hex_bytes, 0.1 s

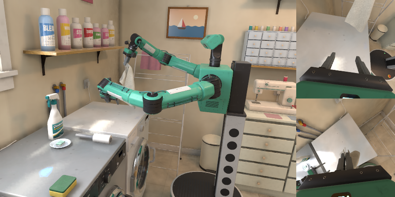R -168 210 1726, -39 92 10, 58 15 80, 4. L -229 445 1465, 12 71 70, 97 5 -22, 67. Camera 603, 1 27 96, 100 -4 0

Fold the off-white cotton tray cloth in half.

7E57FF7C381E80972FF147D38368107E98727E0587
